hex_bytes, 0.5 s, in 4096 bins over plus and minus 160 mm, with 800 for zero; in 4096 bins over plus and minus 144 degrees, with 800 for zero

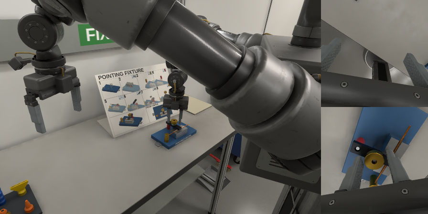R 85 493 832, 0 100 0, 99 0 -16, 41. L -247 273 461, 0 100 0, 38 0 93, 110. Base. Camera 575, 2 46 89, 100 -4 0

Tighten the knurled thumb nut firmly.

7FE7FC7F57FF7FF7F2FCF800800800800800800000800800800
